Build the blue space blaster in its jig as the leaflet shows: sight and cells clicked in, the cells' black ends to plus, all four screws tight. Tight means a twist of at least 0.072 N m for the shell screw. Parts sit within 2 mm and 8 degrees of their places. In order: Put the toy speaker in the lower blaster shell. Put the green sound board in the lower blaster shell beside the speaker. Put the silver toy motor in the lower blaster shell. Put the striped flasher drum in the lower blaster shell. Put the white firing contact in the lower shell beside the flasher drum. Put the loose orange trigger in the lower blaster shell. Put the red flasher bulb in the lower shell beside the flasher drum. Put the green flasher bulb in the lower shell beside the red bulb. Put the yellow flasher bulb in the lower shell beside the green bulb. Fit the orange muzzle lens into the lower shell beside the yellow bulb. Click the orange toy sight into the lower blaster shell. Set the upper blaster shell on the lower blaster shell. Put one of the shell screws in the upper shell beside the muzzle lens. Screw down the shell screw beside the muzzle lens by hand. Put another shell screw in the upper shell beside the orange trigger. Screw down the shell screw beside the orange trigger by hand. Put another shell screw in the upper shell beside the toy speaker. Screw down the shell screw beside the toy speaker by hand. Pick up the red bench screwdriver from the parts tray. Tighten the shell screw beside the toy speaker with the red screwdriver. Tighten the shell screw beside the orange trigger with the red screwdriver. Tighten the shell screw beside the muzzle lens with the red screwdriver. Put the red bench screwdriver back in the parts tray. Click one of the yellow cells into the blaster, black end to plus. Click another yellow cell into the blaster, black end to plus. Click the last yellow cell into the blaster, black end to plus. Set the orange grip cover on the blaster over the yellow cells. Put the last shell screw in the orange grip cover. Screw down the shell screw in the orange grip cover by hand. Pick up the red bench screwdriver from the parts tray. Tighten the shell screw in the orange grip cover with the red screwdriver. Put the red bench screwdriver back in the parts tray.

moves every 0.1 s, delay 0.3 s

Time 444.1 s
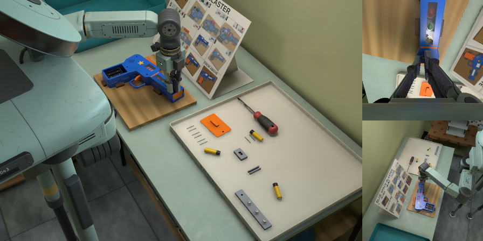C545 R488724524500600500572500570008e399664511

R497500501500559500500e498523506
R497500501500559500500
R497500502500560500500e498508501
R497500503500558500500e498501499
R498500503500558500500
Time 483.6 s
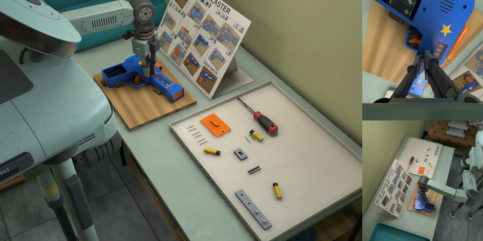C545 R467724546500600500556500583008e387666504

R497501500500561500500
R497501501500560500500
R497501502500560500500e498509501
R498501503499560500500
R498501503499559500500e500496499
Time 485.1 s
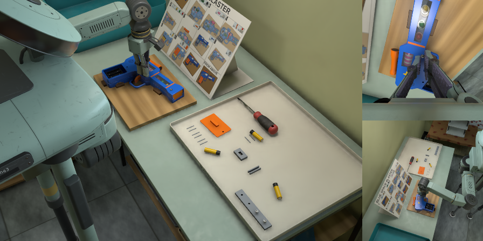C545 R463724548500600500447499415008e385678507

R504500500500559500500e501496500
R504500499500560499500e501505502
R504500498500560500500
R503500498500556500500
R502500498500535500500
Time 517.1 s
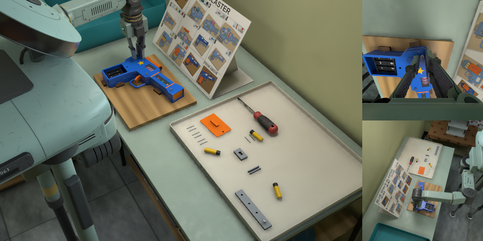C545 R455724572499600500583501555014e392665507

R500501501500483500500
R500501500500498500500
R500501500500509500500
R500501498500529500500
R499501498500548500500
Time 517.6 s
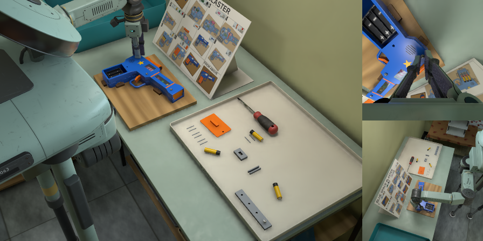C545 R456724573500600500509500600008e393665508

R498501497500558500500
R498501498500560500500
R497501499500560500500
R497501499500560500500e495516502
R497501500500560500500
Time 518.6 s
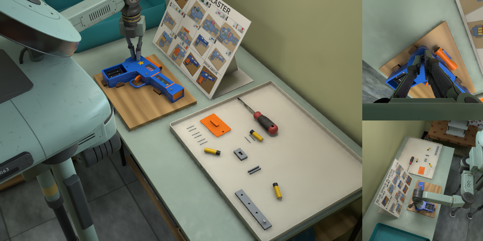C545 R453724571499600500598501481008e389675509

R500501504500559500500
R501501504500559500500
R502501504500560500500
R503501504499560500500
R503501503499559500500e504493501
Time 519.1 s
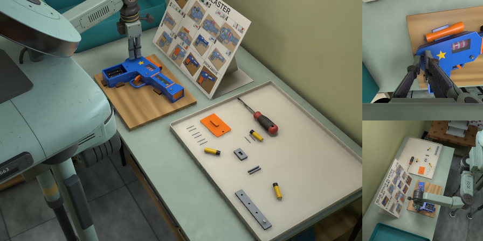C545 R452724573499600500531500405008e389679510

R504501502500560499500
R504501502500560499500
R505501501500560500500
R505501500500559500500
R505501499499560500500
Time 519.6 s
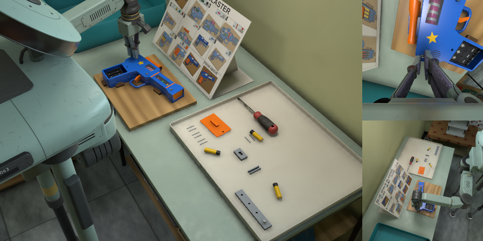C545 R452724575499600500431500428008e390679511

R504501499499559500500
R504501498499555500500
R503501498500536500500
hold
hold
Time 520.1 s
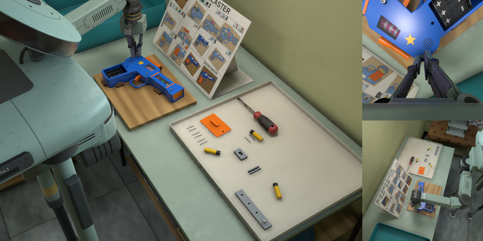C545 R454724575499600500404499528008e392681512

hold
R500500499499499499515
R500500500499495499506
R499500500500475500500
R498501501500454500500
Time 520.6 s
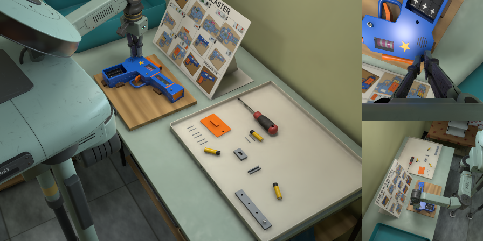C545 R455724575499600501417499556008e392682513

R497500501500442500500
R496500500500442500500
R497500499500441500500
R497500498500440500500
R497500498500441500500
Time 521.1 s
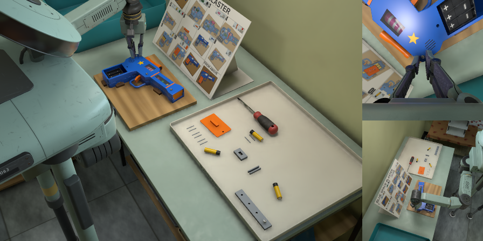C545 R454724575500600500400500493014e392681512

R497500498501441500500
R498500497501440500500
R500500497500442499500
R500500497500441499500
R500500497500441500500
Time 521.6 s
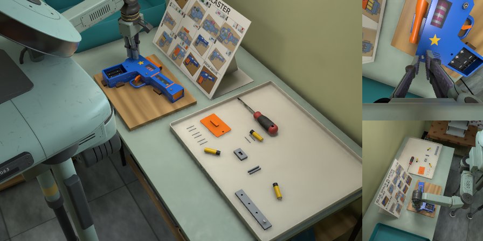C545 R452724574499600500460500409014e390677510

R501500497500442500500
R502500497500441500500
R502500498500441500500
R503500498500440500500
R503500499500441500500
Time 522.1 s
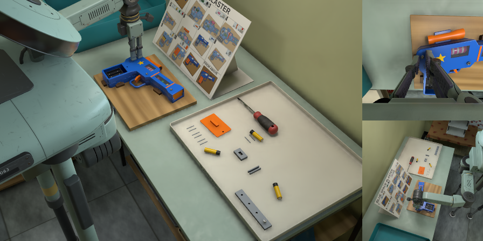C545 R453724572500600500560500420014e389673508

R504500499500440500500
R503500500500441500500e504491499
R503500501501441500500
R503500502500440500500e502502502
R503500502500441500500
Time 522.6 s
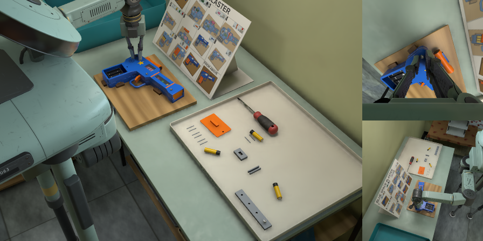C545 R454724571500600500599500515014e391666507

R502501503500441500500
R501500503501445500486e501502502
R501500502501462500500
R500501501500481500500e499507502
R500500500500497500500
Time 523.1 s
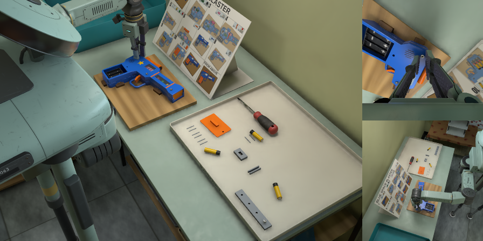C545 R456724573499600500534500594014e393664508

R499500500500509500500
R499500499500530500500
R499500498500548500500
R498500498500557500500
R497500498500559500500
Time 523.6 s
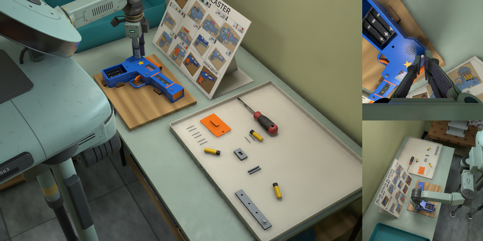C545 R456724573500600500519500598008e392666508

R497500499500561500500
R497500500500561500500
R497500501500559500500
R497500502500560500500
R497500502500560500500
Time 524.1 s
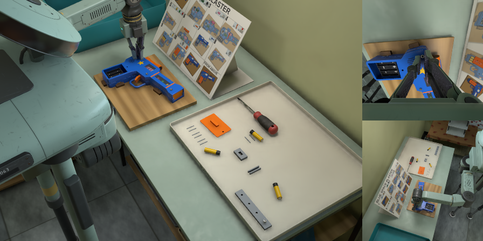C545 R455725571500600500590500544008e390671509

R498500503500560500500
R499500504500560500500
R500500504500559499500
R500500504500560499500
R501500504501560499500
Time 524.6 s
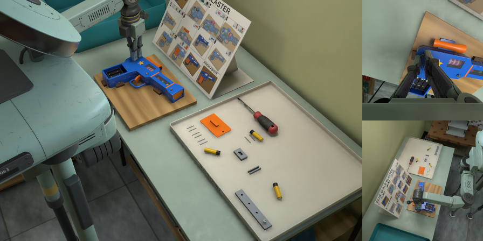C545 R453725572499600500581500441008e389676509

R502500504501559499500
R503500504500559500500e503501502
R504500503500560500500e503495501
R504500502500560500500e503496501
R505500502500559499500
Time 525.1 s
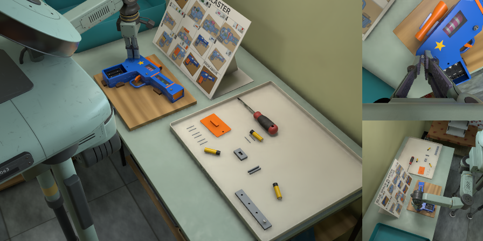C545 R452725574500600500477500403008e389680510

R505500501499559500500
R505500500499560500500
R505500499500560500500
R504500498500560499500
R504500498499556500500
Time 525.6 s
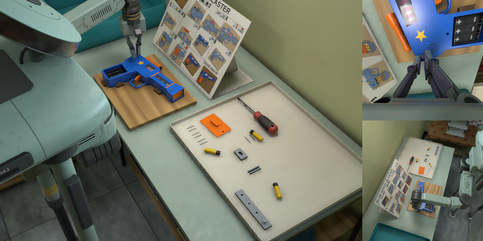C545 R453725575499600500403499475008e391680512

R502500498499535500500
hold
R501500499500503500500
hold
R500500499499500500515
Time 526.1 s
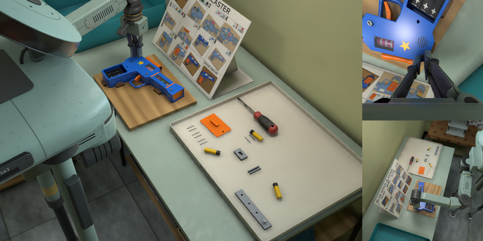C545 R455725575500600501417500556008e392682513

R500500499499499500506
R500500499500494500500
R499500501500475500500
R498500501500454500500
R497500501500442500500
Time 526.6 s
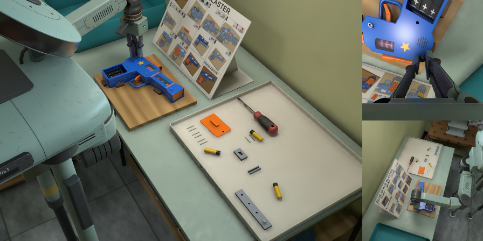C545 R455725575500600500417500556013e392682513

R496500500500441500500
R496500500500440500500
R497500499500442500500
R497500498500441500500
R498500497500440500500
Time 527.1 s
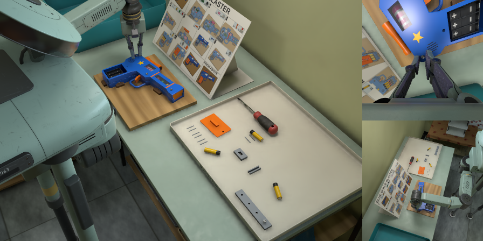C545 R453724575500600500404500471014e391680512

R498500497500441500500
R499500497501441500500
R500500497501441500500e497495497
R501500496500440500500
R501500497500442499500
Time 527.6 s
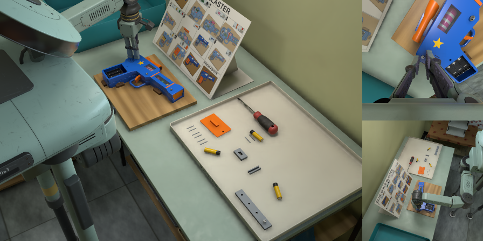C545 R452724574500600500479500402014e390676510

R501500497500441500500
R502500498500441500500
R504500498500442500500
R504500499500441500500
R503500499500441500500
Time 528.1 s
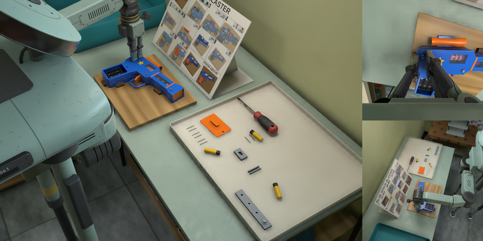C545 R453724572500600500577500436014e389672508

R503500501500441500500
R503500501500440500500
R503500502501442500500e502500501
R502500502501441500500
R502501503500442499500e503497500
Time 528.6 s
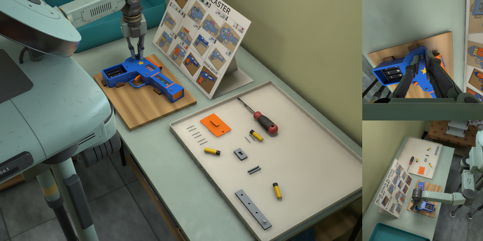C545 R455724572500600500593500537014e391666508

R501500503500443500486e503498501
R501500502500462500500
R501501501500482500500
R500501500500498500500
R500501500500509500500
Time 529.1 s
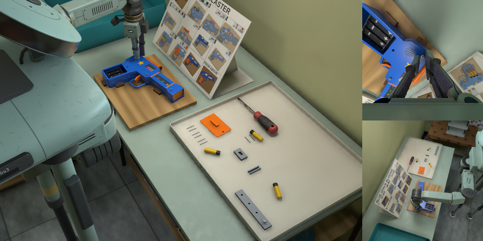C545 R456724573500600500516500599011e393665508

R500501498500529500500
R499501498500548500500
R498501498500557500500
R498501498500559500500
R497501499500560500500
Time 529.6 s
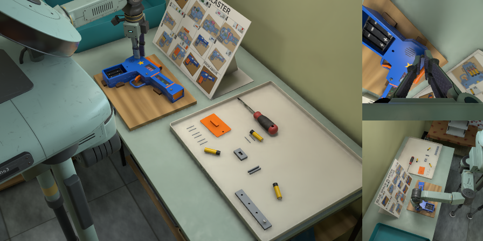C545 R456725573499600500536500593008e393665508

R497501499500561500500
R497501500499559500500
R497501501499560500500
R498501502500559500500
R498501502500560500500
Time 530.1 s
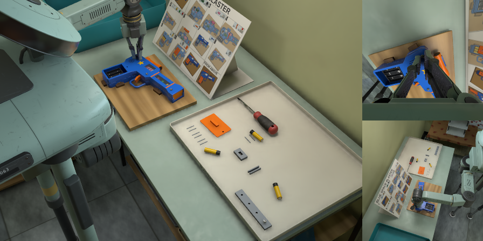C545 R454725571500600500599500513008e390671508

R499501503500560500500
R499501503500559499500
R500501504500560499500
R501501504500559500500
R502501504500560500500
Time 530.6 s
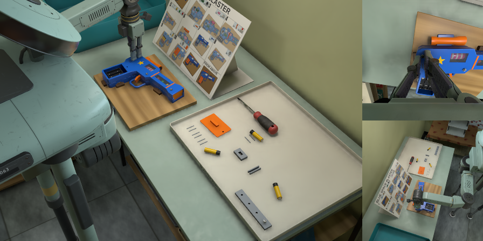C545 R452725572499600500558500419008e389676509

R502501503500559500500
R503501503500561499500
R504501503500559500500e503497501
R504501502500560500500e503495501
R504501501500560500500
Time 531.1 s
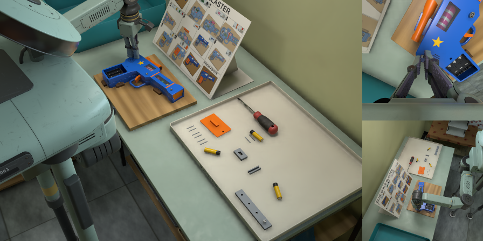C545 R452725574499600500466500406008e390679511

R504501500500560500500
R505501500500561500500
R504501499499560500500
R504501498499557500500
R503501499500537500500
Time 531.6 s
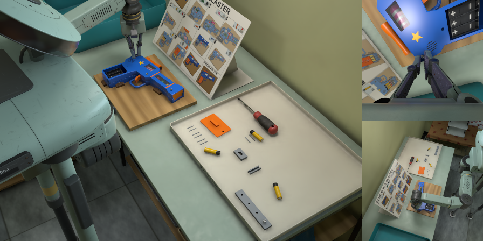C545 R454725575500600501400500495008e391680512

R501501499500515500500
hold
hold
R501500500500499500515
R500500500500494500506
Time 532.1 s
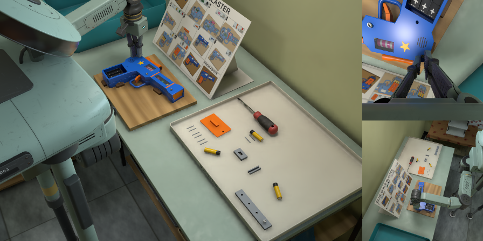C545 R455725575500600500418500557008e392681512

R499500500500474500500
R497501501500454500500
R497501501500444500500
R496501501500440500500
R497501500500441499500
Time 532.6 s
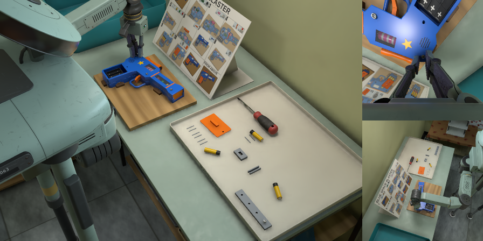C545 R455724575500600500410500543014e392681512

R497501499500442500500
R497500498500440500500
R497500498500440500500
R498501498500440500500
R499501497500441500500
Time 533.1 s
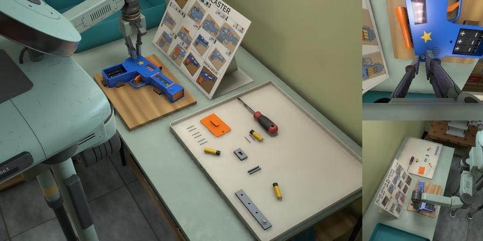C545 R453724574500600500424500435014e391678511

R500500496500440500500
R500501496500441500500
R500501497500440500500
R501500497500440500500
R502501498500440500500
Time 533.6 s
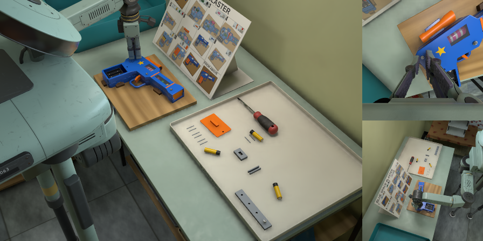C545 R453724573500600500521500402014e390674509

R503501498500440500500
R504501499500441500500
R504501500500441500500
R504501501500440500500e504492499
R503501501500441500500e502504503
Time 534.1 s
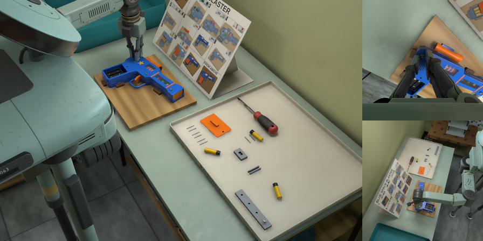C545 R453725571500600500596500473014e390668507

R503501502500441500500
R502501503500441500500e504496501
R502501503500440500500e502502502
R501501503500443500486
R501501502500461500500e502500501
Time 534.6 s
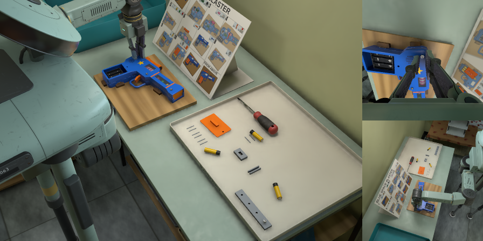C545 R455724572500600500577500563014e392665507

R501501501500482500500
R500501500500498500500
R500501500500509500500
R500501498500529500500
R499501498500548500500
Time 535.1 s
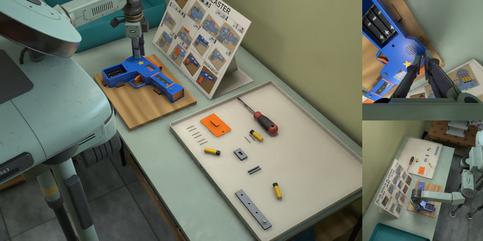C545 R456725573500600500509500600008e393665508

R499501497500557500500
R498501498500560500500
R498501499500560500500
R497501499500561500500
R497501500500560500500
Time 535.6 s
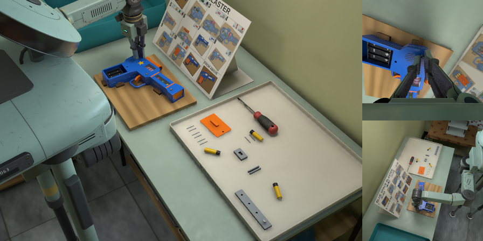C545 R455725572500600500570500571008e391668508

R497501501500560500500
R498501502500560500500
R498501502500560500500
R499501503500559500500
R499501503500560500500
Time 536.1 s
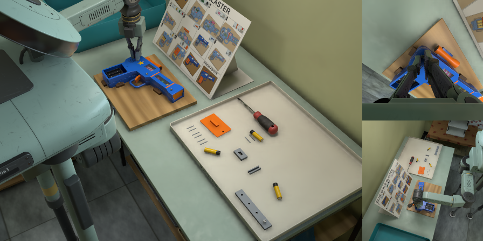C545 R453725571500600500595500470008e389673509

R500501504500560500500
R500501504500561500500
R501501504500560500500
R502501503500560500500
R503501503500561500500
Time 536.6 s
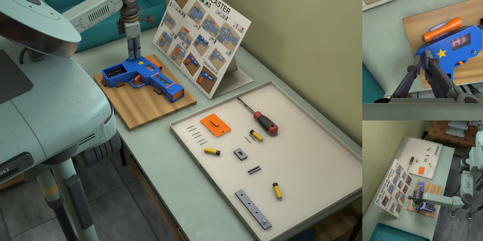C545 R452725573500600500530500405008e389678510

R504501503500561500500e503496501
R504501502500560500500e503494501
R504501501500560500500
R504501501500560500500
R504501500500560500500
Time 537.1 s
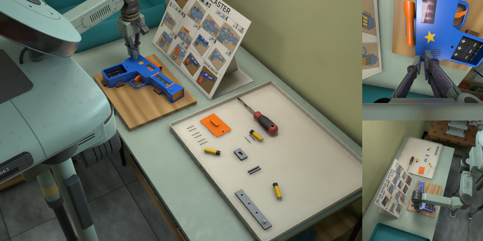C545 R453725575500600500423500436008e390679511

R505501499500561500500
R504501497499557500500
R502501497499536500500
R501501497499514500500
R500501497
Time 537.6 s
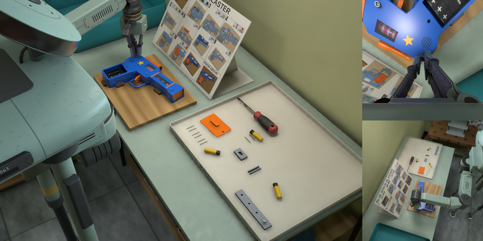C545 R455725575500600501407499537007e392681512

hold
R500501497499500501514
R499501497499500501508
R499501497
hold
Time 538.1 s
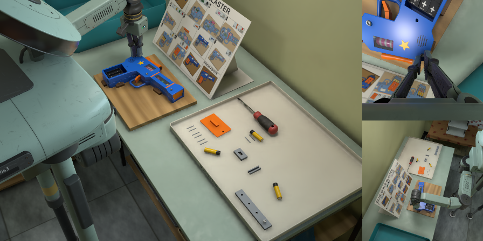C545 R455725575500600501417500556007e392682512

R499500499
R500494500
R500488500
R500484500
R500486500
